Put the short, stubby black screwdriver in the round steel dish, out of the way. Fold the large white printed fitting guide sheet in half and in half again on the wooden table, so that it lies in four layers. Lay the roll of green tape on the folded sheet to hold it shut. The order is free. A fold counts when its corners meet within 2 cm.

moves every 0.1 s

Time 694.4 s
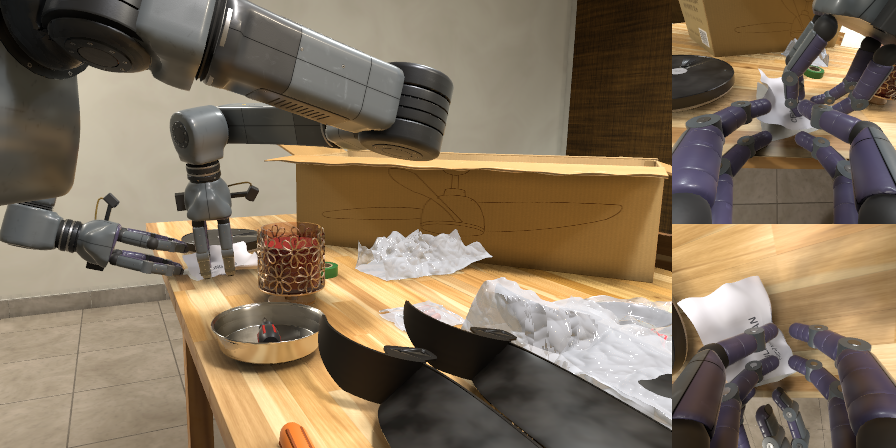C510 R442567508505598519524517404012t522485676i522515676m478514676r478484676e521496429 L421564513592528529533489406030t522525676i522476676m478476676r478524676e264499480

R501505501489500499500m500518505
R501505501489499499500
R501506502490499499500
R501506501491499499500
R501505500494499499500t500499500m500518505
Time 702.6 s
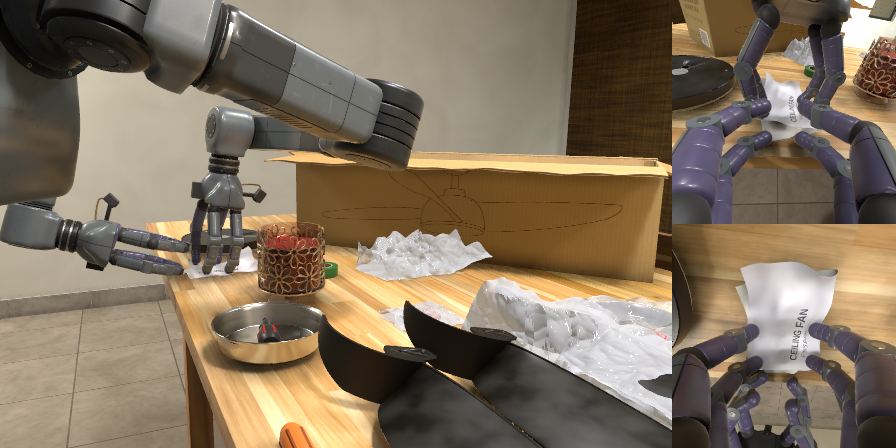C510 R438567518486599494549502413058t522462676i522539675m478537676r478463676e514500439 L421564513592528529533489406030t522525676i522476676m478476676r478524676e264499480

Ri500516502
hold
hold
R502500499500500499500i500506501m500498499r500501499
R502495499500500498500t500505499i500495499m500492498r500508498 Lm500498501
R501491500t500511498i500480496m500483496r500516496
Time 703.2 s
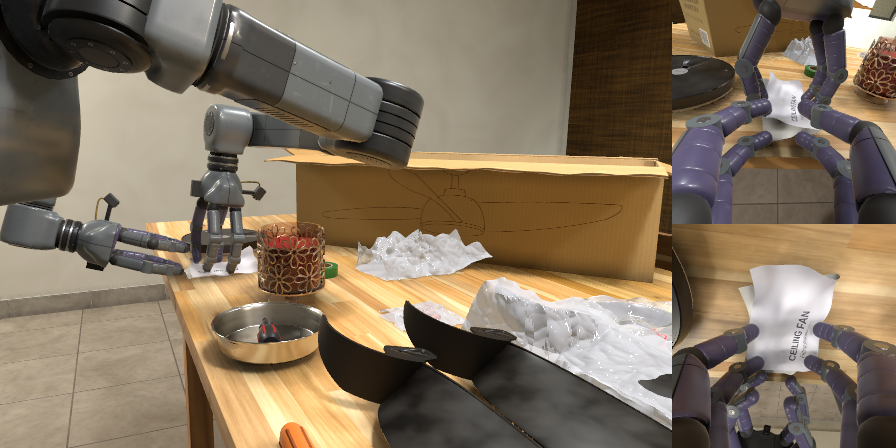C510 R438566518488599494549501413057t522464675i522541676m478533675r478467675e514500440 L421564513591528529533489406030t522525676i522476676m478476676r478524676e264499480

R501489501501500498500t500518496i500470493m500475493r500525494
R500489502t500518495i500472492m500475492r500525492
R500489503500500498500t500495502i500506503m500511503r500490503
R504492505499500496500r500481506
R507495508499500495500t500489504i500516506m500519506r500482506
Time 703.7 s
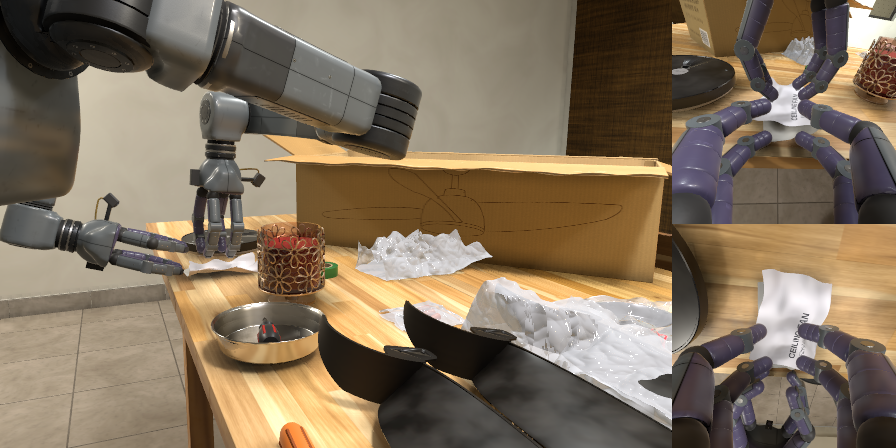C510 R440561519493600495549499413040t522470675i522529675m478528675r478472675e514497442 L421564513591528529533489406030t522525676i522476676m478476676r478524676e264499480

R509496509499500496500m500507502r500493502
R509496508499500496500t500502500i500499500m500500501r500501500
R510496508499500495500t500503499i500494498m500495499r500505499
R509496509498500495500t500503500i500497500m500497500r500503500
R509496509498500495500t500504499i500494499m500494499r500505499 Lm500497500
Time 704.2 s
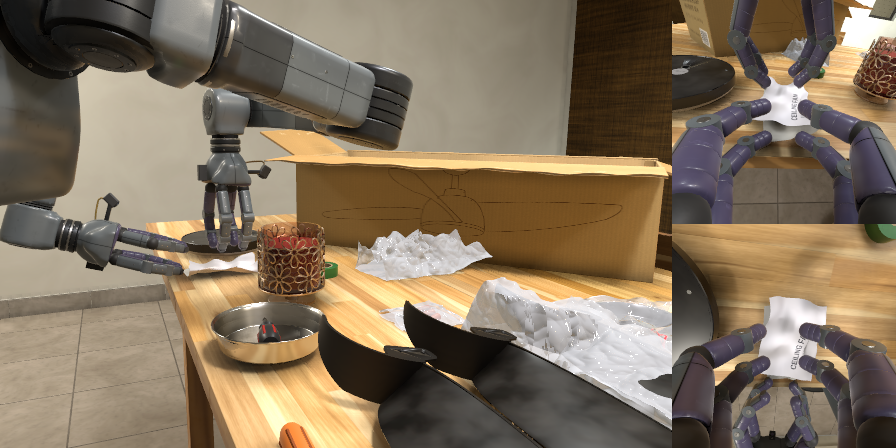C510 R445558524502600492549492413037t522472675i522527675m478528675r478473675e511494447 L421564513591528529533489406030t522525676i522476676m478476676r478524676e264499480

R509496508499500495500t500510497i500487496m500487496r500513496
R506497506t500502500i500497500m500497500r500503500
Rt500498502i500504502m500504502r500496502 Lm500497501
R500500500i500508503m500508503r500492503
hold
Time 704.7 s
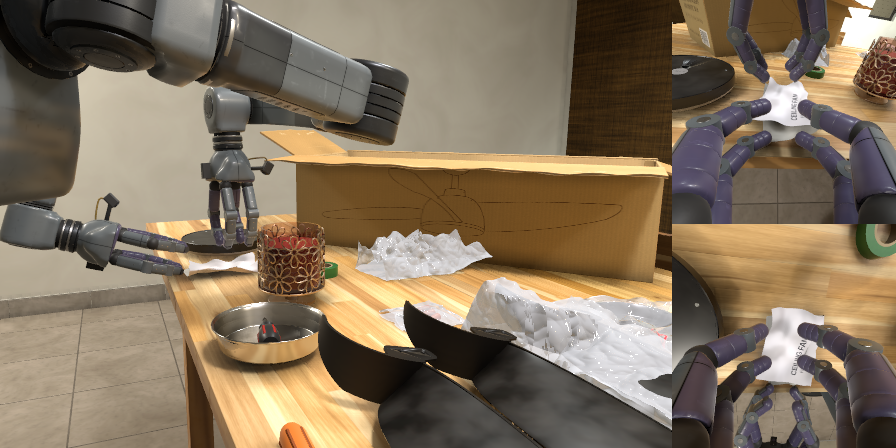C510 R447557526505600491548490413034t522473676i522526676m478527676r478473676e510492449 L421564513591528529533489406030t522525676i522476676m478475676r478524676e264499480

hold
R501502500498501501500t500501500i500499500m500499500r500501500
R503503499496502503500t500505498i500494498m500493498r500506498
R503503499496503503500t500504500i500497500m500496500r500503500
R503503499496503503500t500505500i500496500m500495500r500504500
